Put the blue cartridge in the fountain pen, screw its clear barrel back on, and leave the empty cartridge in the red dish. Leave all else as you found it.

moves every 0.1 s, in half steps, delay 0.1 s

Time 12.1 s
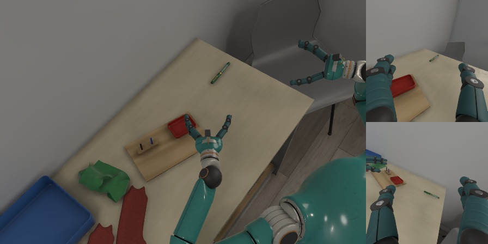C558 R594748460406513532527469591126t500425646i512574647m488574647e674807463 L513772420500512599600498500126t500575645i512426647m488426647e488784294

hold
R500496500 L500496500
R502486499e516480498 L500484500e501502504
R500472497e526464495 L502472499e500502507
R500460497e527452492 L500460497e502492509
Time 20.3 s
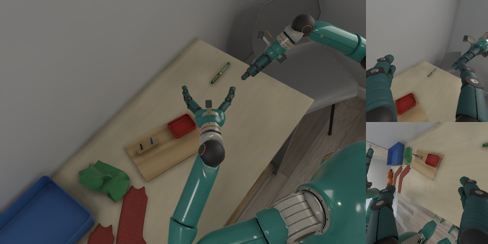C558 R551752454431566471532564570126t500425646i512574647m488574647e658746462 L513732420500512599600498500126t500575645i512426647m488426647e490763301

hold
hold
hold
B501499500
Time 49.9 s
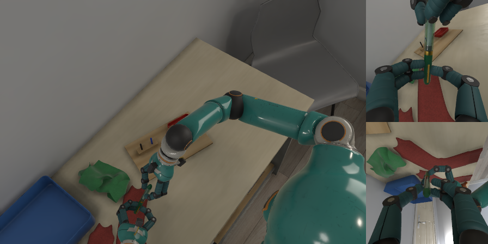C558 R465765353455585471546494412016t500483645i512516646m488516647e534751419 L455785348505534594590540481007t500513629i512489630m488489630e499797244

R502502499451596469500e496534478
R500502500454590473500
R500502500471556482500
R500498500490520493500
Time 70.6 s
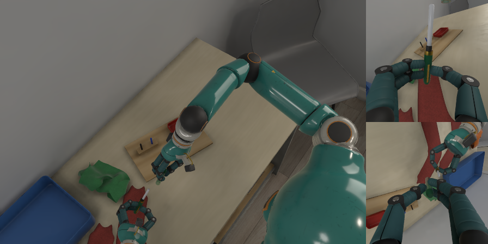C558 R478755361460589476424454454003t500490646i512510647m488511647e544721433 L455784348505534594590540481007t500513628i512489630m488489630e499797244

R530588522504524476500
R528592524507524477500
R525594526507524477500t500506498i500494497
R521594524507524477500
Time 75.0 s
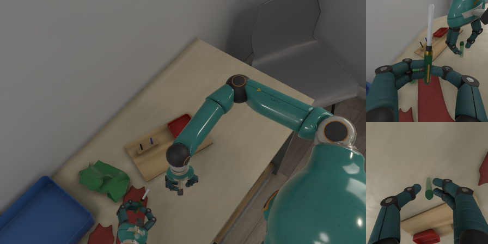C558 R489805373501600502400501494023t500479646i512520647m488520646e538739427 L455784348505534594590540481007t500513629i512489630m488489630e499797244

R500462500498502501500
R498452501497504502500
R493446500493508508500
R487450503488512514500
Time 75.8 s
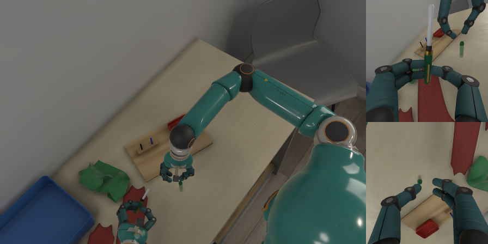C558 R484786372485598490401486508020t500481646i512518647m488518647e543732433 L455784348505534594590540481007t500513629i512489630m488489630e499797244

R460432478482520519500t500503499
R461430469482520519500t500505499i500496499m500496499
R464428460481518517500t500500501i500499500m500499500
R469432456481518517500t500499500
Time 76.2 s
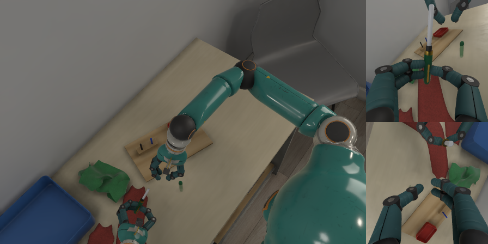C558 R475771367469593480407475525013t500485645i512515646m488515646e543729433 L455784348505534594590540481007t500513629i512489630m488489630e499797244

R473448455479518516500t500498501
R479468456480516513500t500499500i500501500
R484488467486510508500
R490500480492506506500
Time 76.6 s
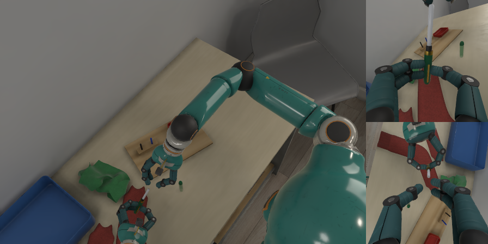C558 R470761358458587473413471539015t500483646i512515646m488516646e541727430 L455784348505534594590540481007t500513629i512489630m488489630e499797244

hold
R500502497
hold
hold
hold
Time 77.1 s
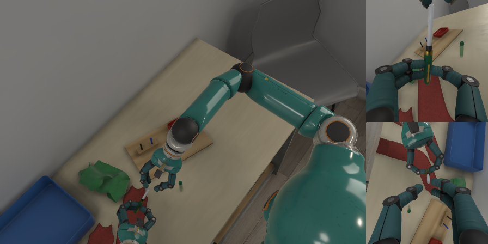C558 R469761355455585471415470543015t500483645i512516646m488516646e540728430 L455784348505534594590540481007t500513629i512489630m488489630e499797244

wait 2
R497504500
R492510499
R489516496
R489520496
R490518497
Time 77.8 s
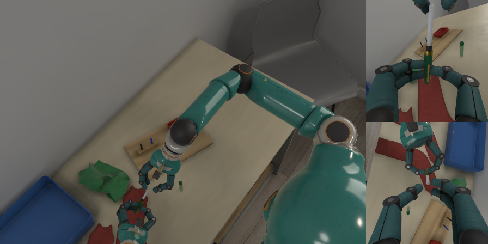C558 R468763355456585471415470543015t500483645i512516646m488516646e539729429 L455784348505534594590540481007t500513629i512489630m488489630e499797244

R492512496
R496506495
hold
hold
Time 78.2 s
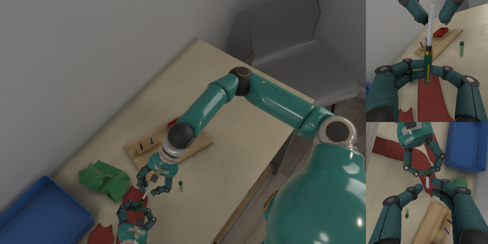C558 R466766354456585471415470542015t500483645i512516646m488516646e538731428 L455784348505534594590540481007t500513629i512489630m488489630e499797244

Rt500504500i500496500m500496500
Rt500505500
Rt500505500i500496500m500495500
Rt500505500i500495500m500495500
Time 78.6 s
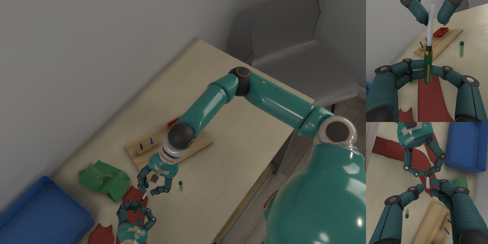C558 R466766354455585471415470542010t500486645i512514646m488513646e538731428 L455784348505534594590540481007t500513629i512489630m488489630e499797244

Rt500505500m500495500
Rt500505500i500495500m500495500
Rt500505500i500495500m500495500
Rt500503498i500497499m500498499
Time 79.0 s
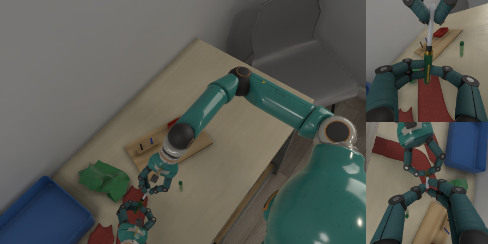C558 R466766354455585471415470543000t500492646i512510647m488507647e538731428 L455784348505534594590540481007t500513629i512489630m488489630e499797244

Rt500510494i500491495m500494496
R501498502t500516491i500486493m500490494
R502496503t500516491i500485493m500490495
R505490504m500491496
R506486505t500515492i500484493
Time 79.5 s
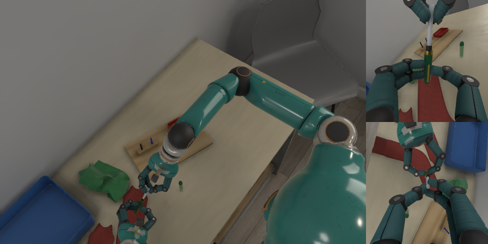C558 R466766354455585471415470543000t500494644i512509646m488502644e539731428 L455784348505534594590540481007t500513629i512489630m488489630e499797244

R509482505e506486508
R509480505e509480508
R509480505e508486507
R508484504
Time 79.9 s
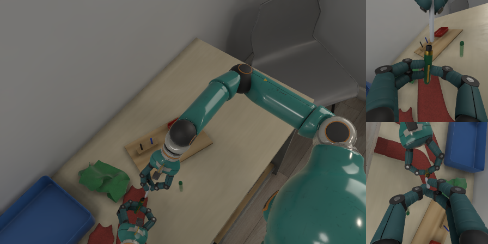C558 R468763355455585471415470543000t500495644i512509647m488501644e540728429 L455785348505534594590540481007t500513629i512489630m488489630e499797244

R508494504
R504492502
R501496502
hold
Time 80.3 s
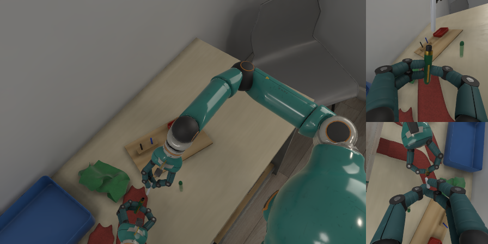C558 R469761356455585471415470542000t500495644i512509647m488501644e541727430 L455785348505534594590540481007t500513629i512489630m488489630e499797244

hold
hold
Ri500483492
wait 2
R503502510498504501500
R504506522494510502500
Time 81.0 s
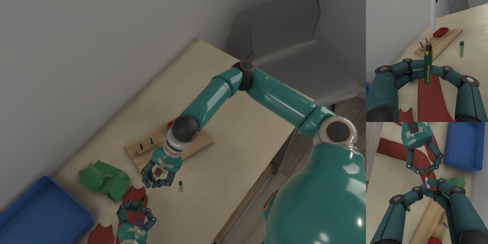C558 R469760356455585471415470543000t500495644i512509646m488501644e541727430 L455784348505534594590540481007t500513629i512489630m488489630e499797244

R506516538489516506500
R507526552486524508500
R507536568483528511500
R507542575483530511500
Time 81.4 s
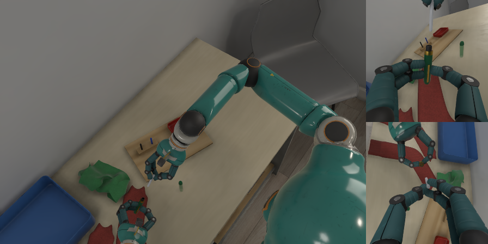C558 R470764365447580471423470557000t500495644i512509646m488501644e547731437 L455784348505534594590540481007t500513629i512489630m488489630e499797244

R509546581483532511500
R513546586483534511500
R517548591485534509500
R519546594485532509500
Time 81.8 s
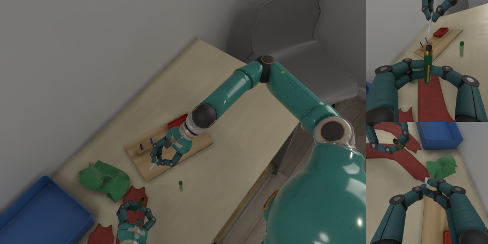C558 R472774384435572475442474577000t500495644i512509646m488501644e562740448 L455784348505534594590540481007t500513629i512489630m488489630e499797244

R522544594485532507500
R526542596485534507500e580516525
R529536594486534505500
R534532593485536504500
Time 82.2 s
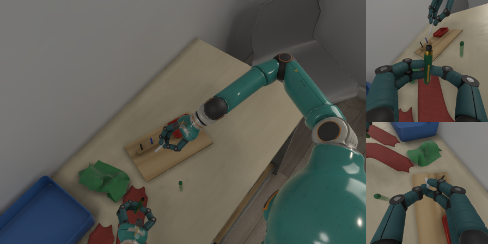C558 R477783404426566485464481591000t500495644i512509646m488501644e579746455 L455785348505534594590540481007t500513629i512489630m488489630e499797244

R534528587486536501500t500514493i500483491
R537524580487536500500
R536518573489536499500
R536514566489536496500
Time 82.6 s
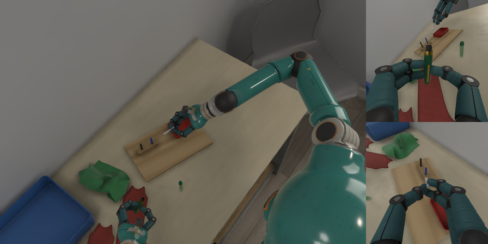C558 R484789423424564498490490599000t500495644i512508646m488501644e594747458 L455784348505534594590540481007t500513629i512489630m488489630e499797244

R530510555490536493500
R527510545490534490500
R523512533490532487500e501492502
R518512524493528488500
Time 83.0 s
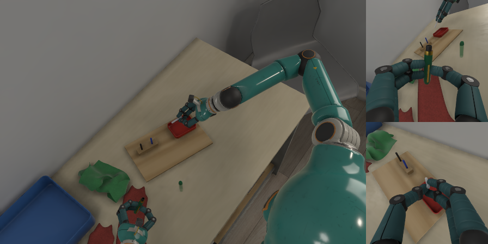C558 R491791435429569512515498599000t500495644i512508646m488501644e600746458 L455784348505534594590540481007t500513629i512489630m488489630e499797244

R509512515495520491500
R506512508497512492500
R502508503
hold
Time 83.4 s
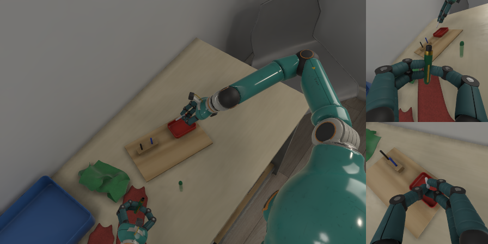C558 R493794438435574518527500596000t500495644i512508646m488501644e599746458 L455784348505534594590540481007t500513629i512489630m488489630e499797244

hold
hold
Lm500511493
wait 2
R499510498503504500500
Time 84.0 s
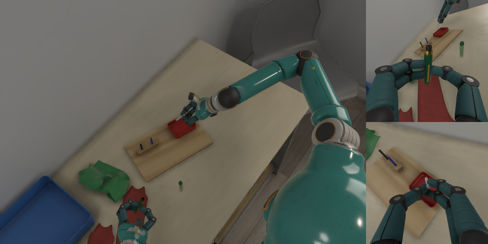C558 R493794438436574519528500596000t500495644i512508646m488501644e598746458 L455784348505534594590540481007t500513629i512489630m488489630e499797244

R496520498507506502500
R495532496509508505500
R495536496511508504500
R498534497508506504500
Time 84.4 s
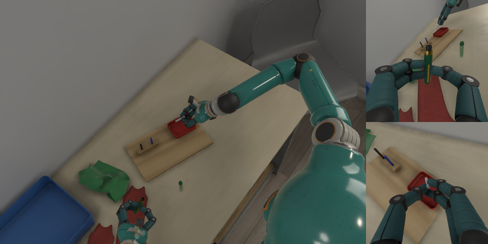C558 R492797438435573523531498595000t500495644i512508646m488501644e597750457 L455784348505534594590540481007t500514629i512489630m488489630e499797244

R499528498
R502522499t500513494i500482491
R501514502t500510495i500486493m500494497
R500508500t500503498i500495498m500498499
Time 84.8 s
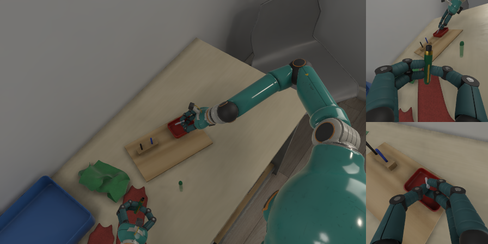C558 R492804437434570528534494594000t500495644i512508646m488501644e595755456 L455784348505534594590540481007t500514629i512489630m488489630e499797244

Rt500499500i500501500m500501500
Rt500498500i500502500m500502500
R500500500t500498500i500503500m500504500
Rt500496500i500504500m500504500
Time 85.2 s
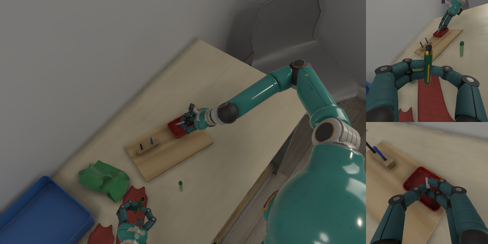C558 R492805437434570528534494594000t500493645i512511647m488502644e595756456 L455784348505534594590540481007t500514629i512489630m488489630e499797244

Rt500490500i500508499m500511501
Ri500506500m500511502
Ri500503500m500509502
Rt500498501m500505502
